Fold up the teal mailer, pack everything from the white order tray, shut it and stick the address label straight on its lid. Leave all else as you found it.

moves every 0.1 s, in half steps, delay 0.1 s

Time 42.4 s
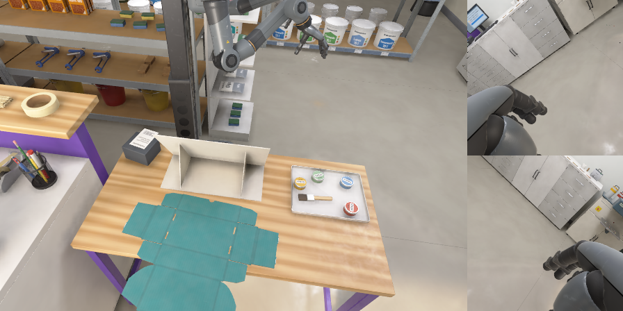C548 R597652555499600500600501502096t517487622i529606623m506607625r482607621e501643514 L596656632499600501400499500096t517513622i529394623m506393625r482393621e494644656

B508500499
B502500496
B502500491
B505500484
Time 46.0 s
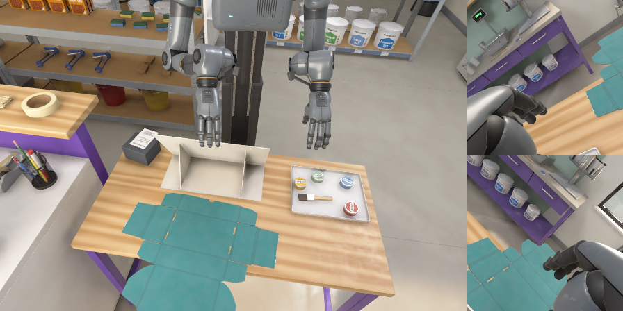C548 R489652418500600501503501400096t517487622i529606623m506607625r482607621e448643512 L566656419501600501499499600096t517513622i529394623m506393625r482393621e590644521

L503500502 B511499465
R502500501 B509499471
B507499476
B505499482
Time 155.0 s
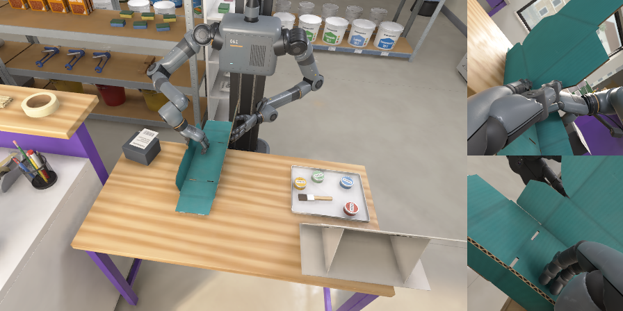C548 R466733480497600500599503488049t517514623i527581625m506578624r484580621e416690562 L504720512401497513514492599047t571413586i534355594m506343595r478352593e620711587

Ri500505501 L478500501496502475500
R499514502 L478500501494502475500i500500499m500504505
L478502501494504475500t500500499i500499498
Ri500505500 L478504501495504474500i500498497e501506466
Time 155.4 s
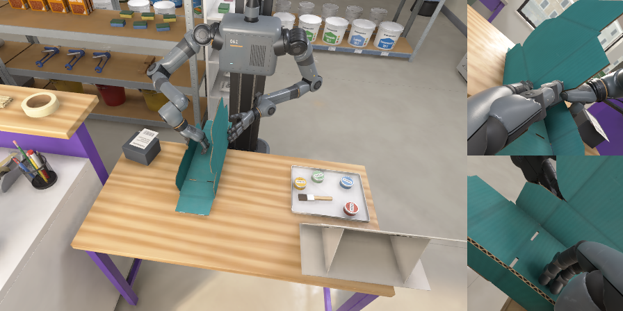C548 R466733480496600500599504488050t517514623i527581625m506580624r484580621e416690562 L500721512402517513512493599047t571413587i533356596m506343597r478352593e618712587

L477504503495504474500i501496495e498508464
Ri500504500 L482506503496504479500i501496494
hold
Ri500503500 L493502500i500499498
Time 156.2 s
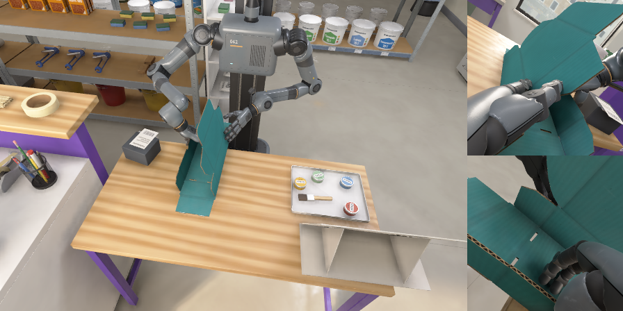C548 R466734480496600500599504488050t517514623i527581625m506580624r484580621e416691562 L497722512407534512511494599048t571413586i534354593m506344597r478352593e617713583

L489506498500508488500
Rt500500501 L487508499499508483500
L486508501498506480500
Rt500500501i500501501 L483510501499504478500m500502503
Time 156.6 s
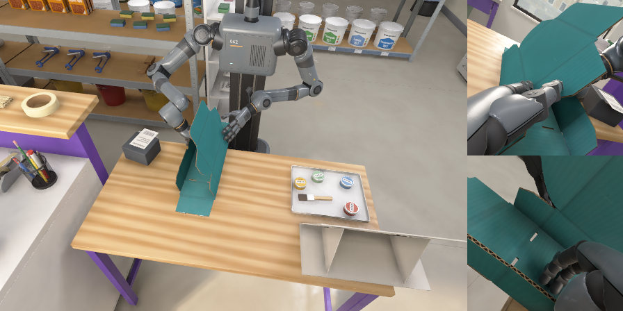C548 R466734480496600500599504488050t517513624i527581625m506580624r484580621e416691562 L496723512411543514513494599047t571413586i533356595m506344598r478352593e617714578

L483510501499504478500i500497496
L486510501499504483500i500497495
Ri500501500
Li500499498m500502502
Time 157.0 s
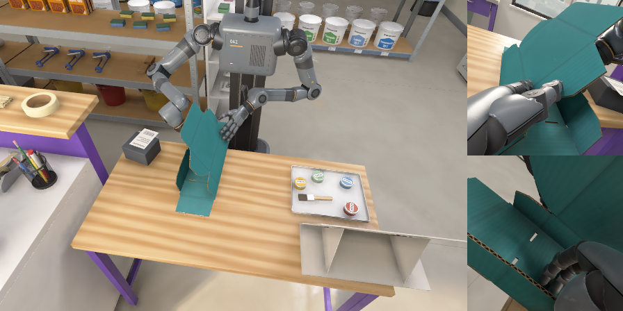C548 R466734480496600500599504488050t517513624i527581625m506580624r484580621e416691562 L494725513418555513512495599047t571413586i534355594m506344598r478352593e615715573

Ri500501500 L495504501
Rt500500499 Lm500501502
R496508502499500497500i499495500m500495500r500495500
R495504501499500490500i499489500m500489500r501489500
R492500502497500485500i499488500m500488500r501488500 Li500497496
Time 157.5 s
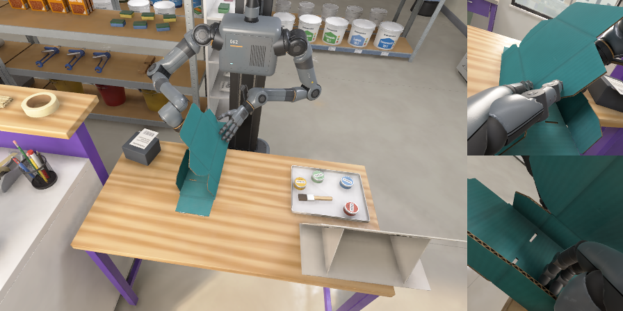C548 R466734480499600500599501488048t517513623i526579625m506577624r485578621e416691562 L494725513418555513513495599047t571413586i533356595m506344598r478352593e614716572

R494494503496500479500i499487499m500488500r501488500 Li501496495
R494494503496502479500t500502500i500496500m500499500r500495500 Lm500501501
R495496501498502480500t501514499i500496498m500501499
R495498501498500480500t502527495i499491497m500499498 Lt499499500i500501501
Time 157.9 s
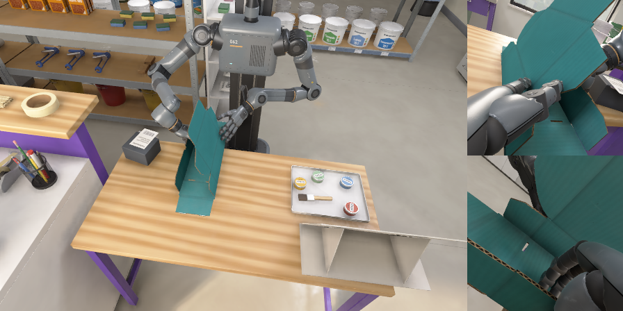C548 R465733481514599497598486487036t517514623i525566625m506567624r486565621e415693566 L494725513418555514513494599048t572413586i534353591m506344598r478352593e615716572

R493500500496500479500t503533491i499486495m500494497
R495500501497502477500t503527492i499489496 Lm500500501
R496498502497502477500t503522492i499489497m500490498r500496500
R496498502497500477500t502515495i499492498m500491499r501492500
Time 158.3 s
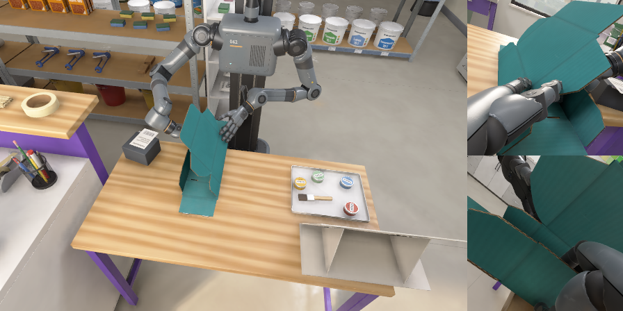C548 R464733481530595495594470487002t518539619i524555620m506562621r486566621e417695569 L494725513418555514513494599048t571412586i534354592m506342595r478352593e615716572

R496498502496500479500t502514495i499490498r501492500 Lm500503504
R497500501497500485500t502516494i499488496m500494500r501492500
Rt502514495i499488497r501494500 Lm500501501
R502498501499500497500t502511497i499491498m500496500r501494499
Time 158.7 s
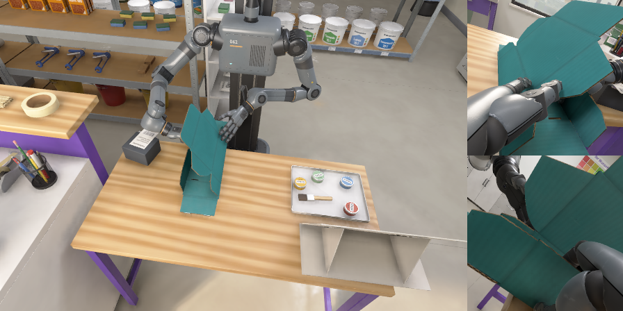C548 R463733481542591493590458487000t517539620i524553622m506555622r487557621e418698571 L494725513418555514513494599046t571412586i534354592m506345599r478352593e614716572

Rt502506499i500495499m500499500r500496499 Lm500499499
Rt501502500i500498499m500501501 Lm500498497
Rt501500500i500500499r500498499
Rt501498500i500501500r500499500
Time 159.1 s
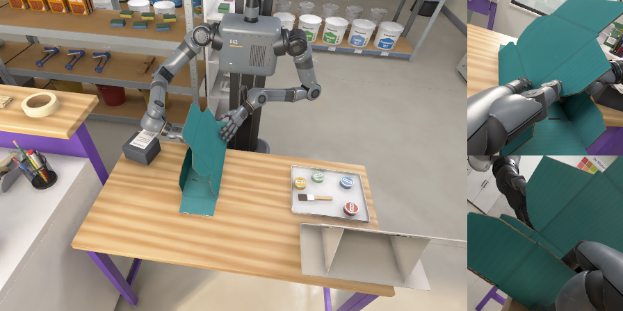C548 R463733481542590492589457487001t517536622i524552623m506555623r487555622e418698571 L494725513418555514513494599047t571412586i534354592m506344598r478352593e614716572

Rt501498501i500502501m500501501 Lm500499498
Rt500498501i500503502r500499499 Lm500499497
Ri501508502m500506501r499507499 Lm500498496
Rt500503501 Lm500498496
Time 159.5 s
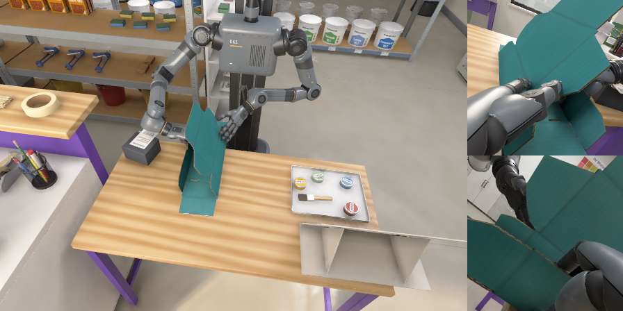C548 R463733481542590492589457487009t517530623i524555624m506556624r487553621e418698571 L494725513418555514513494599047t571412586i534354592m506344598r478352593e614716572

Lm500498495
Rt501505500 Lm500498495
Rt501506499 Lm500497494
L495504501498500499500m500497494
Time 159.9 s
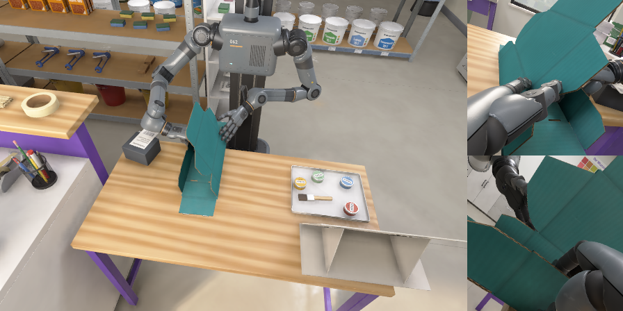C548 R463732481542590492589457487014t516530625i525561625m506561625r486561621e418698571 L494725513418555514513494599047t571412586i534354592m506343597r478352593e614716572

Rt501506499 L484510507490498497500m500497493
L479514511485500491500m500497493
Rt501506498 L486516508484506488500i500501501m500497494
L496518502485512486500i500501502m500498494
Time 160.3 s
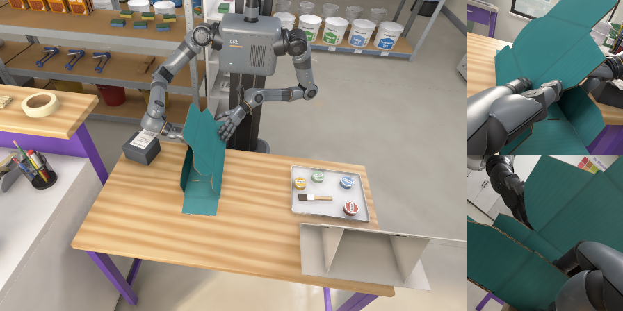C548 R463732481542590492589457487013t516531624i525561625m506561625r486561621e418698571 L491727514420560508512501599049t571412586i534353591m506341593r478352593e611717575

Rt502506498 L503520499485514486500m500498495
R503500499 L505518499487512487500m500498495
L504518500488512486500m500498495e518490466
L503516502489512484500m500498495
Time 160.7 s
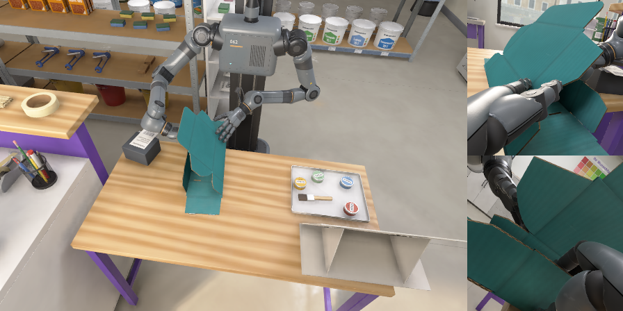C548 R463733481542590492589457487012t517533624i525561625m506561625r486561621e419698571 L492732514427568507520511597049t571412586i534353592m506340592r478352593e613716572

L504516500489512484500i500502502m500498495
L504516498491512483500m500499495
L503514499493510480500
L500512500494506478500i500502503m500501500
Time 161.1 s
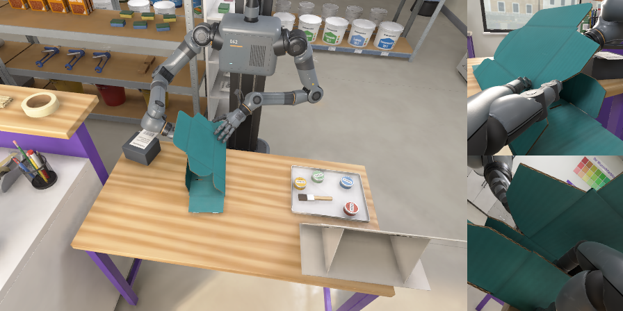C548 R463733481542590492589457487011t517534623i525561625m506561625r486561621e419698571 L493735513437578506530516594050t571412586i534353591m506339590r478352593e615715565

L497510501497504477500m500503506
L496508502501502479500m500503507
Rt501503499 Li499505507m500504508
L496508502i499505508m500505508
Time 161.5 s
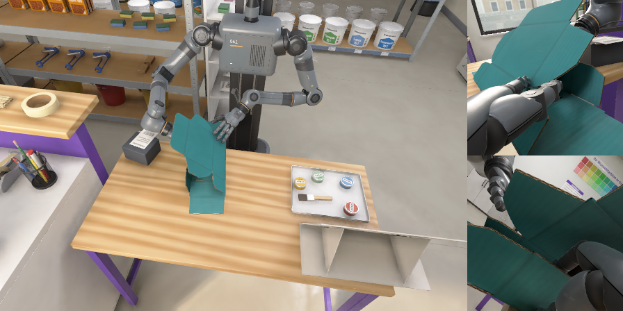C548 R463733481542590492589457487011t517533623i525561625m506561625r486561621e419698571 L494737513448586504533516593050t571412586i534352589m506340591r478352593e613715559

Li499506508m500505508
Lm500506508
Lm500505507
Rt500503500
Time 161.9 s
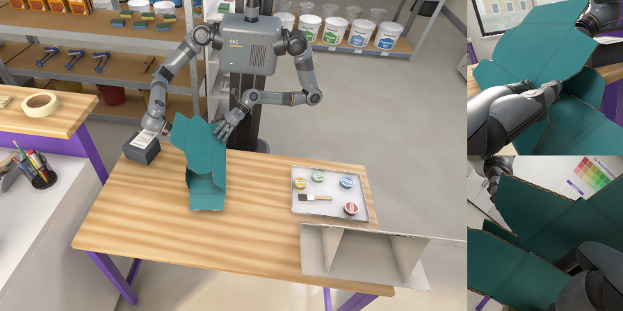C548 R463732481542590492589457487011t517533623i525561625m506561625r486561621e419698571 L494736513448586503532517593046t571412586i533356595m506343597r478352593e613715559

Li500501501
Li500501500m500504504
Li500500499
Li500500498m500504505
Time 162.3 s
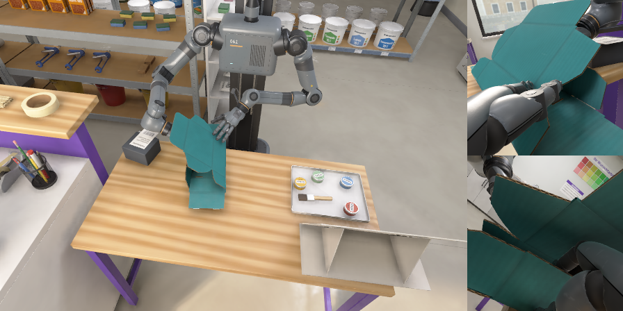C548 R463732481542590492589457487011t517533624i525561625m506561625r486561621e419698571 L494736513448586502532517593046t571412586i533357596m506343597r478352593e613715560

Rt500502500 Li500499497
Li500499497
Rt500502499 Li500499496m500505506
Rt501502499 L497508501i500498496
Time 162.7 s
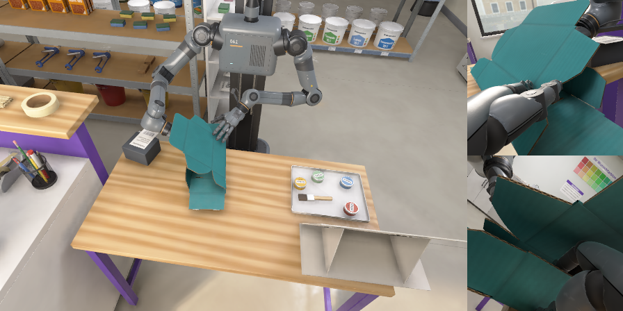C548 R463732481542590492589457487011t517533624i525561625m506561625r486561621e419698571 L494737513448586503533516593047t571412586i534355595m506342596r478352593e613715559

Li500499496m500506507
Li500500498m500506508
Li500500501m500507509
Lm500507510
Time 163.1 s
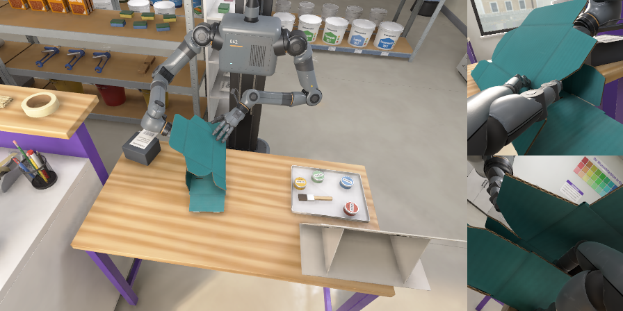C548 R463733481542590492589457487012t517533624i525561625m506561625r486561621e419698571 L494737513449586503533516593048t571412586i534354590m506341594r478352593e613715559

Li500500502m500508510
Li500501503m500508511
Rt501502499 Li500501502m500509511
hold
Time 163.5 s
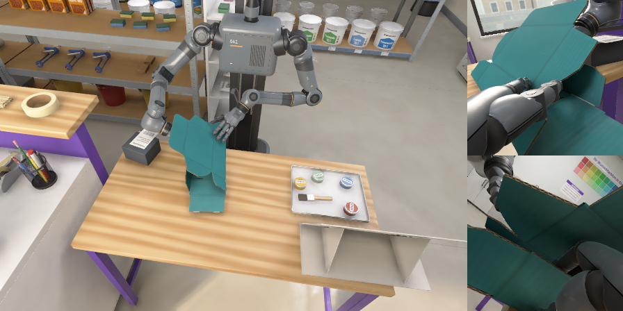C548 R463732481542590492589457487012t517532624i525561625m506561625r486561621e419698571 L494737513449586503533516593048t571412586i534353592m506342595r478352593e613715559

R499500497 L497508501
R499500490500502500500 L499510490506504497500m500508510
R500500481500504500500 L502510478506508497500m500508510
R499500478502506501500 L502510473
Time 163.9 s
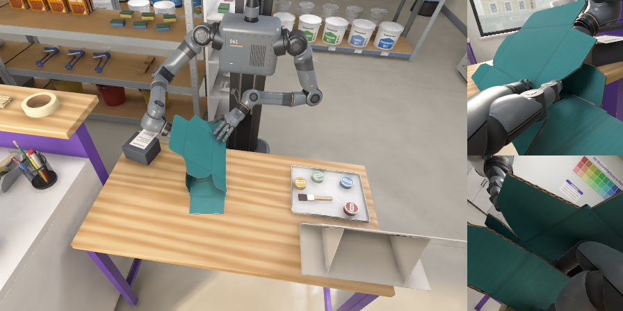C548 R463732480542590492589457486012t517532623i525561625m506561625r486561621e419698570 L494736512449586503534517593047t571412586i534355593m506343597r478352593e613715558

R499502478502506501500 L503510472508506498500i500500499m500508509
R501500479500506500500 L505510473508508498500e510484459
R501500479500506500500t501504500 L505510473508508498500e511482458
R499500478500506500500 L504510470508506498500i500497496m500506507
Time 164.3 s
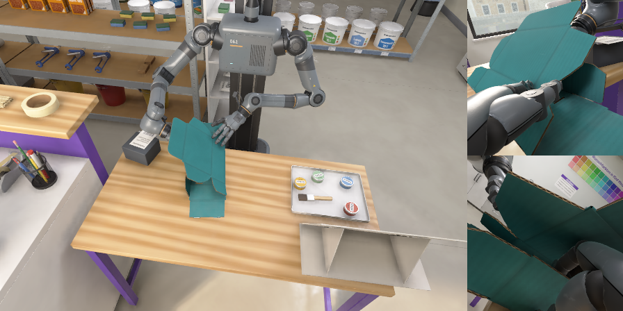C548 R463732475542590490589457482013t517531623i525561625m506561625r486561621e420698568 L495736506449586505539517591045t571412586i533356596m506345599r478352593e615713553

R499500478500506500500 L504510470508506498500i501496495
R501500479500506500500 L504510470508506498500i500497496m500505506
R500502481 L504508474508506498500i500500499m500505506
R500502488500502500500t501505499 L503508483m500505506
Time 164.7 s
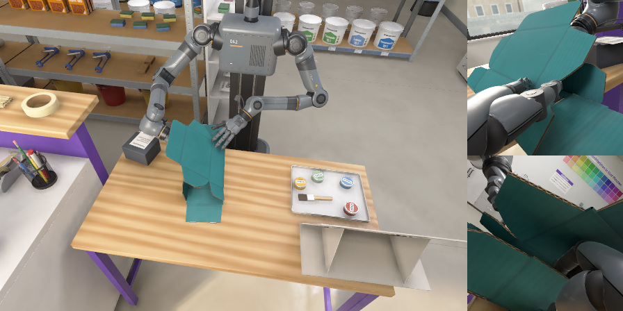C548 R463732471541590489588457479013t516531624i525561625m506561625r486561621e420698565 L496736500449586507542517589047t571412586i534353591m506345599r478352593e616710547

hold
Rt502505499 Lm500505505
Lm500504505
L498508499508500495500
Rt502505499 L496508500506500490500m500504505
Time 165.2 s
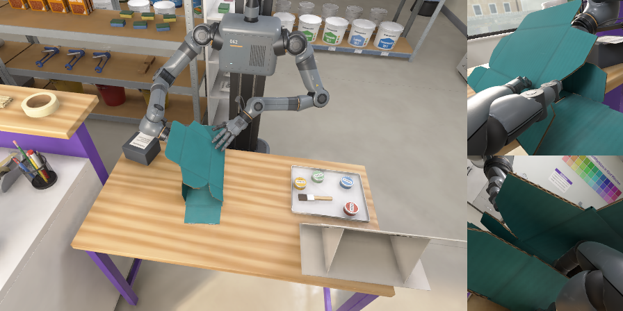C548 R463732470541590488588457478012t517532624i525561625m506561625r486561621e421698564 L496736499450586508543517589046t571412586i534354592m506344598r478352593e617709545

L494508499506502482500
L494510499507502481500
L493512500508502479500i500500501
Rt502506499 L492512502508502479500
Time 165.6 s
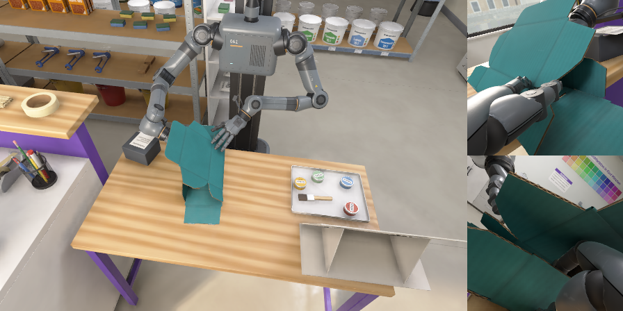C548 R463732470541590488588457478012t517532624i525561625m506561625r486561621e421698564 L496737499457590507543513589047t571412586i534354592m506343596r478352593e614709542

Rt502506498 L490514501509502477500
L490514501509504477500m500506508
L490516501510504476500i500503505
Rm500500499 L490518501510504476500m500507509
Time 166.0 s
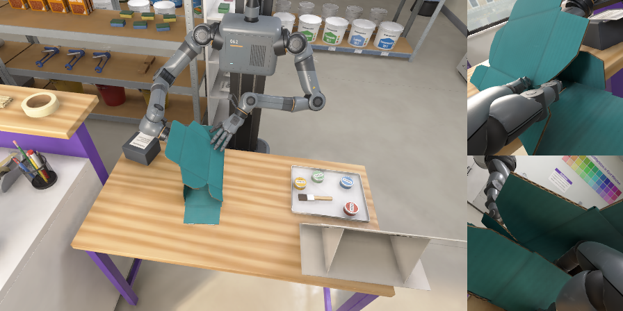C548 R463732470541590488588457478012t516532624i525561625m506561625r486561621e421698564 L496737499469595506543509590049t571412586i534351589m506342595r478352593e610708537

Rt503507498i500500499 L491520504511506474500i499505507e464488458
L491524504512506472500m500507509
L489526503514506473500
R503502499501500498500i500501500
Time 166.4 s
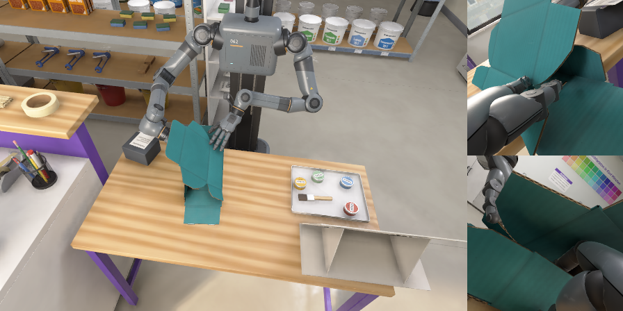C548 R462732470541591488588458478013t515531623i525561624m506561624r486561621e421698564 L496736498481598503543505590049t571412586i534351587m506343597r478352593e604707531

Rt505509499m500500501 Li499506509
Rr500500501 Li499507510
Li499508511
Rt506510498i500500501 Li499511513
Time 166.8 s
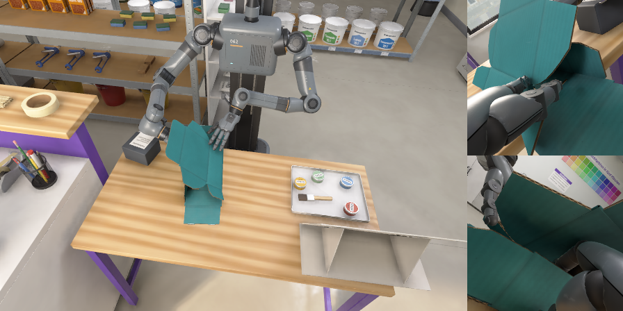C548 R462732470541590488588457478014t515531624i525561624m506561625r486562621e421698564 L495736498484599502542505591049t571412586i534350587m506344597r478352593e603707530

Li498512515
R505502499t506510498 Li498513515
Rt506511497r500499499 Li498514516
Li498514517m500506507
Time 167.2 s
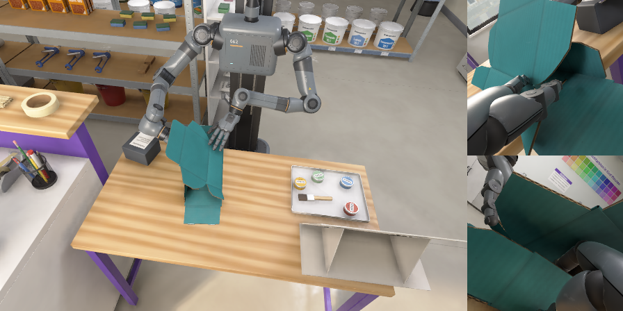C548 R462732470541590488588457478013t516531624i525561625m506561625r486562622e421698564 L495736498484599502542505590049t571412586i534351587m506344598r478352593e603707530

Li498515517m500506506
Rt506511497 L495526504i498515518
Li498516518
Rr500499500 Li498516519m500505505
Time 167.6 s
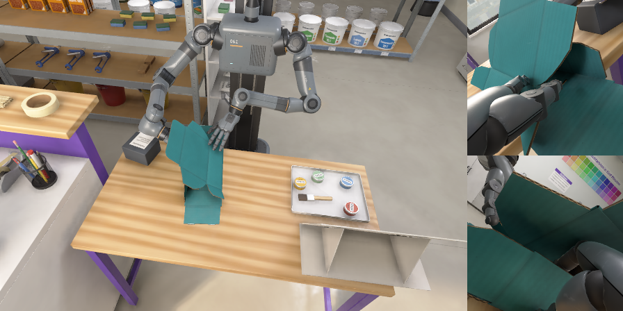C548 R462732470541590488588457478013t516532624i525561625m506561625r486562621e421698564 L495736498484599502542505590048t571412586i534352588m506345598r478352593e603707530

Rt506511497i500500499 Li498517519m500504505
hold
Li498518519m500504505
Rt506512497i500501500 Lm500503504
